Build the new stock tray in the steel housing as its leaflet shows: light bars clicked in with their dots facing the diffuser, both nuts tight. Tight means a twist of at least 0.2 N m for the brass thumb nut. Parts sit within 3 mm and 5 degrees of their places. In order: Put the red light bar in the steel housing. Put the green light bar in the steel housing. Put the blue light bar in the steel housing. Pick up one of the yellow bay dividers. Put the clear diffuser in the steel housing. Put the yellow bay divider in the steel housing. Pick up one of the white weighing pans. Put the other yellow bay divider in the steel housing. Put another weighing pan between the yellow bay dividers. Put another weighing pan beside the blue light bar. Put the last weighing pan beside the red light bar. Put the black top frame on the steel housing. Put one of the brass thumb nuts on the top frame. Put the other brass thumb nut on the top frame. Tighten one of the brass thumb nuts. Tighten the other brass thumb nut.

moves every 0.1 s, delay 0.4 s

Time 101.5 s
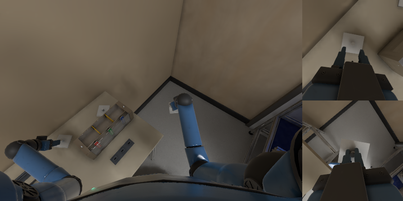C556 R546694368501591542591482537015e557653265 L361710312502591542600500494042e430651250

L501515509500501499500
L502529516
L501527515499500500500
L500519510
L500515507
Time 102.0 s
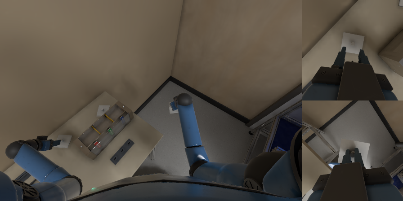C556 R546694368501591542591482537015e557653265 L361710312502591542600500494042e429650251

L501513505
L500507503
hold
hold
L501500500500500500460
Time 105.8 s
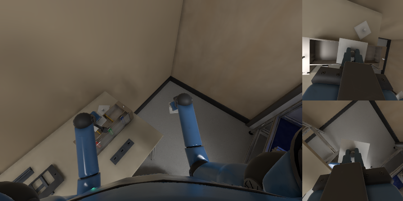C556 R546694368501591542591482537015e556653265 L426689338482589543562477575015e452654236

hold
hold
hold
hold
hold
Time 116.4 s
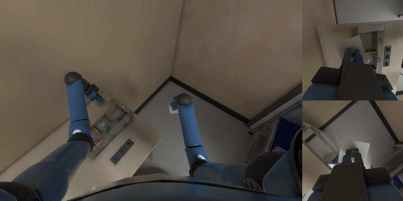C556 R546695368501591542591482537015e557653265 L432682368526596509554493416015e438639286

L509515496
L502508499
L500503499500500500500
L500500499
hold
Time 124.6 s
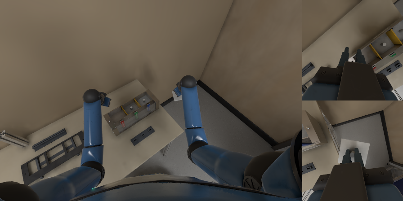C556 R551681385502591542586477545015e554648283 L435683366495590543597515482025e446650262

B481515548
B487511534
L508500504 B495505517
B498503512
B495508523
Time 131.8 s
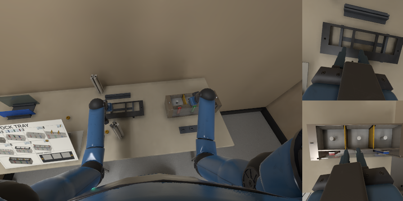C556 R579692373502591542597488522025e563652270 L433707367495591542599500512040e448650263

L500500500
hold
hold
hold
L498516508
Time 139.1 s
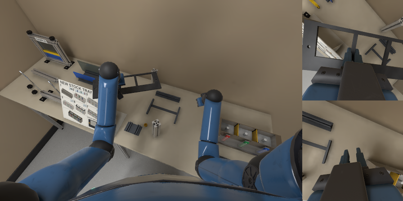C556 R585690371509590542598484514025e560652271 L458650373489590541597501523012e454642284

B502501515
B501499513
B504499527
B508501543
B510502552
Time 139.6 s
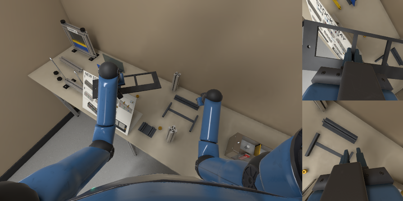C556 R587690370510590542597483514025e564652269 L459651373491591541597500523012e458642283

B510502553
B509501546
B505501531
B502500515
B502499514
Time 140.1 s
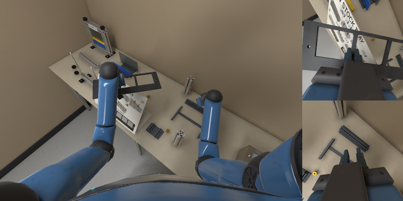C556 R586690370509590542598483514025e563652268 L458652372490591541597500523012e457642282

B504499528
B507499544
B510499553
B511500554
B509500546
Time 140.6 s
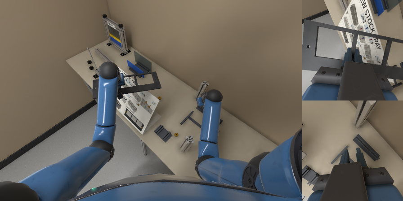C556 R586690371509590542598484514025e561652271 L458650373490590541597501523012e455642284

B505500531
B502500514
B502499513
B504497529
B507497545
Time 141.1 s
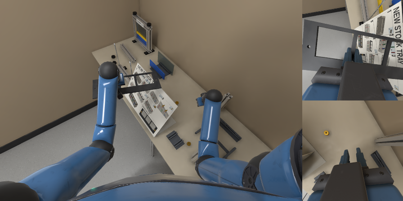C556 R587690370510591541597483514025e565652268 L459652372491591540597500523012e458642281

B509498553
B510498553
B508498545
B505498530
hold
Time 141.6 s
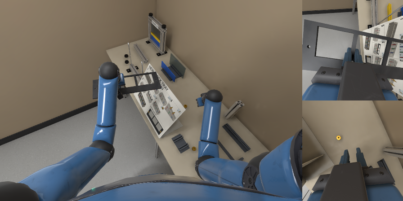C556 R586690371509590542598483514025e562652270 L458651373490591541597501523012e455642283

hold
hold
hold
hold
hold
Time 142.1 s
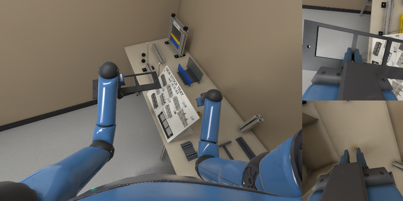C556 R586690370510590542598483514025e563652270 L458651373490591541597500523012e457642283

hold
hold
hold
hold
R503508501495504502523
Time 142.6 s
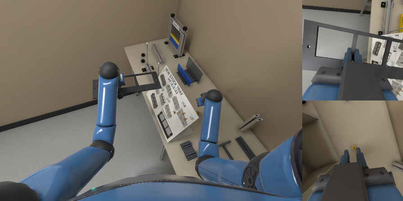C556 R587690370510590542598483514025e564652269 L459651373490591541597500523012e457642282

R505516503489509505500
R506519504487510506500
R506518503487510505500
R506517502487510505500
R506517502487510505500
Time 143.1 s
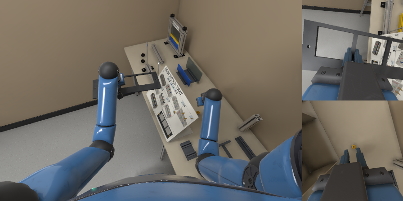C556 R588694371509594534599488509025e564651275 L458651373490591541597500523012e456642283

R505517501488510505500
R505516501489510505500
R503517501492506503500
R502517501496503502500
R501512500
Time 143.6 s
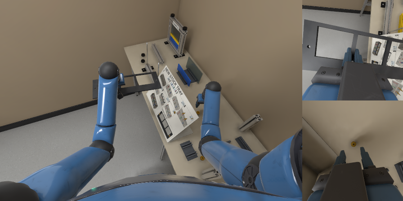C556 R591705373502600506599499489048e569644291 L458651373490591541597500523012e456642283

R500505500
hold
hold
R500500499
hold
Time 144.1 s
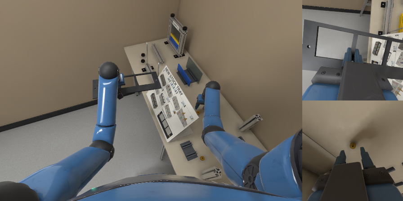C556 R592712373499600500599500485048e571640297 L458651373490591541597500523012e456642282

hold
hold
hold
R500514497
R500528496500499499500
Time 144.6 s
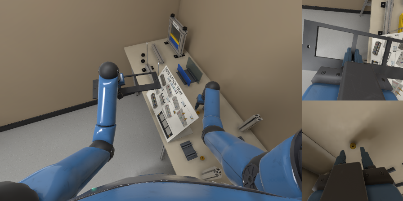C556 R592712373500600500599500485048e571640297 L458651373490591541597500523012e456642282

R500526497
R500518499
R500515499
R500513499
R500508499
hold
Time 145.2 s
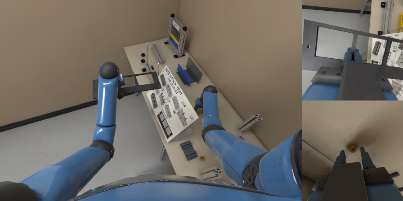C556 R592722372500600500599500486048e572639299 L458651373490591541597500523012e456642283

hold
R500499500501500500460
R500499500500500500460
R500499499500500500460
hold
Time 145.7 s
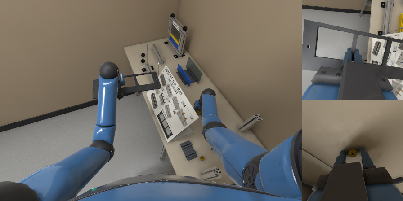C556 R592727372500600500599500486048e572638301 L458651373490591541597500523012e456642283

R500500499500500500460
R500500500500500500472
hold
hold
hold
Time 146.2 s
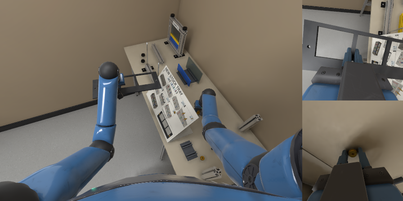C556 R592727372500600500599500486025e572638300 L458651373490591541597500523012e456642282

hold
R500490499 L499490498500499499500
R500480499 L499483497501498498500
R500472500503499500500 L499486497
R500466501506497499500 L499492497
R498460504510495498500 L500495498500500499500
R494454509514494497500
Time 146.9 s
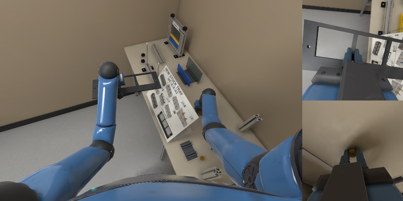C556 R592724372501600500599500486024e571639298 L458649372490591541597500524012e456642283

R489453514516493495500
R485455519516493495500
R482455522516493495500
R483457521515493495500
R488470514511495497500
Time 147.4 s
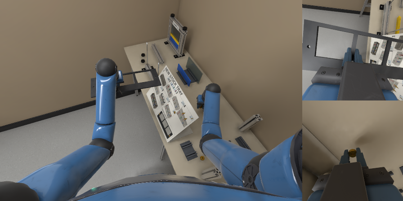C556 R590702375504598519600498493024e567646286 L458646372491591541597499524012e456641285

R494484507506497499500
hold
R499498500
hold
hold
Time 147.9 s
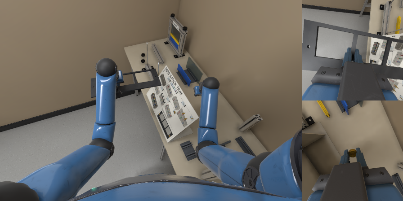C556 R582681385507590544599490504024e564648283 L458646372491591541597499524012e457641284

B500500499
B496500490
B488499473
R502499498501500500500 B481499456
B477499446
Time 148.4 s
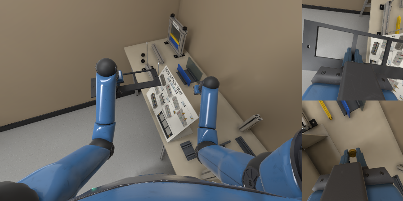C556 R581681385507589544599490504024e564648283 L458646372491591541597499524012e456641284

B476499445
B478498450
B484499462
B492500479
B496500488
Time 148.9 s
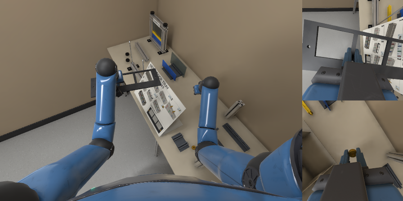C556 R581681385507589545599490504024e563648283 L458646372491591541597499524012e456641284

R496501504 B493498480
B486495463
B480493450
B477492444
B478493445
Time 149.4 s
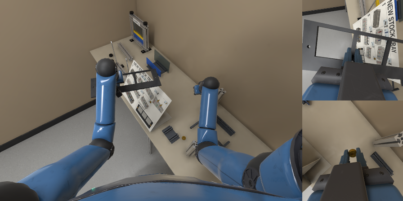C556 R583681384508589544599489504024e565648282 L459647371491591541597498524012e458641282

B482494454
B489496470
L491503504500500498500 B496499487
B496498487
B491494472
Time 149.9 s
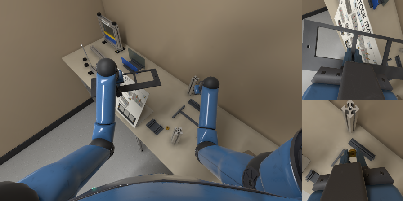C556 R580681386507589545599491504024e560648286 L457645373490590542597500524012e452641287

B485490456
B481488446
B479487443
B481488449
B486491462
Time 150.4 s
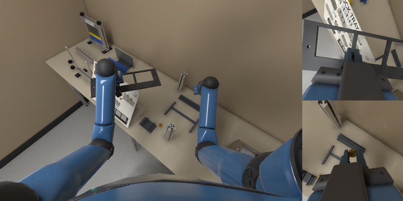C556 R583681384508589544599489504024e564648283 L459647371492591541597498524012e457641282

B494496480
B498499489
B495495480
B490489463
B485485450
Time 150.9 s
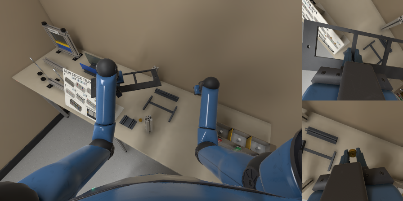C556 R581681386507589545599491504024e562648284 L457645372490590542597499524012e454642286

B483483443
B483483445
B486486455
B491491471
B497497486
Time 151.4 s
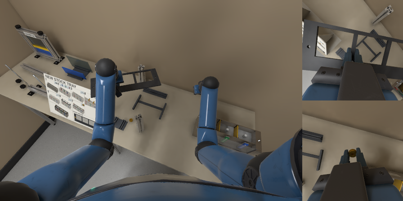C556 R581681385507589545599490504024e560648284 L457646372491591541597499524012e452641284

B498497486
B495491472
B491483456
B489479446
B488478444
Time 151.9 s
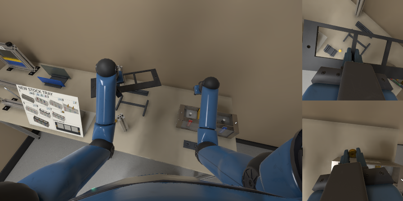C556 R582681385508589545599489504024e565648283 L458646372491591542597498524012e458641284

B489481450
B492487463
B496494481
B498497489
B498493479
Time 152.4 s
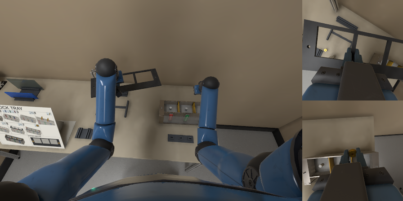C556 R580682385506589545600491504024e558648284 L456646372490590542597500524012e450641284

B496485462
B494478449
B493476443
B494477446
B495482456
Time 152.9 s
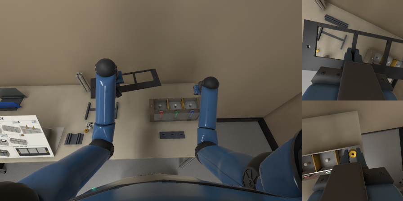C556 R583680385509589544599488504024e566648283 L459647372492591541597497524012e458641283

B497489472
hold
hold
hold
hold
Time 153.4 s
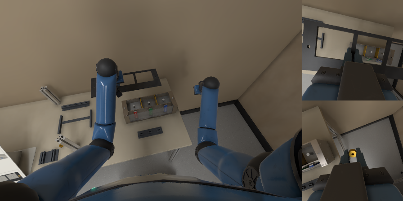C556 R580682385506589545600491504024e560648283 L457646372490590541597500524012e453641284

hold
hold
hold
hold
hold
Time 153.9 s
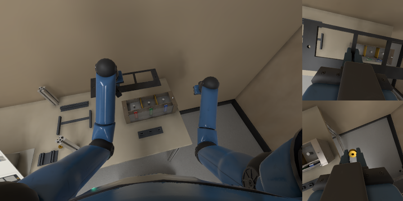C556 R582681385508589545599490504024e565648282 L458646372491591541597498524012e457641284

hold
L514515501
L530530501
L535535501500500499500
L534536501
